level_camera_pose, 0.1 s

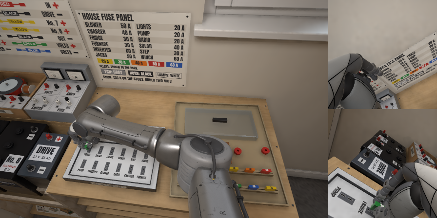R -316 645 380, -6 100 -3, -98 -5 17, 3, tips 17 39 134, 26 58 136, 7 59 135, -11 47 60. L -248 92 437, 0 100 0, -2 0 -100, 104, tips 9 10 133, 25 -112 135, 7 -113 135, -11 -113 131. Base. Camera 711, -2 76 65, 100 3 0
R421661345494600497402495517003t500500500i500500500m500500500r500500500 L438523359500600500498500400104t500500500i500500500m500500500r500500500 B500500500

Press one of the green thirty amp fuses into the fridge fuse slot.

R421662345494600497402494517000t495515495i498492497m500493497
